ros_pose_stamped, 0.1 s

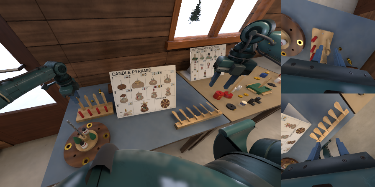R 329 -472 279, -1 0 -100, -57 -82 1, 50. L 600 232 128, 0 0 -100, 100 0 0, 34. Base. Head -17 43. Camera 108 -24 548, 69 -21 -69, -29 -96 0
right_pose: {position: {x: 0.3286, y: -0.4718, z: 0.2794}, orientation: {x: 0.955, y: -0.296, z: -0.005, w: 0.002}}
right_gripper: {position: 0.0496}
left_pose: {position: {x: 0.5997, y: 0.2319, z: 0.1276}, orientation: {x: 0.707, y: 0.708, z: 0.003, w: 0.000}}
left_gripper: {position: 0.0336}
base: {forward: 0.0000, left: 0.0000, turn_left: 0.000}
head: {pan: -0.299, tilt: 0.758}

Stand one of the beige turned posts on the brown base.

right_pose: {position: {x: 0.3285, y: -0.4719, z: 0.2794}, orientation: {x: 0.955, y: -0.296, z: -0.004, w: 0.002}}
left_pose: {position: {x: 0.5997, y: 0.2319, z: 0.1206}, orientation: {x: 0.707, y: 0.707, z: 0.003, w: 0.001}}
head: {pan: -0.302, tilt: 0.758}
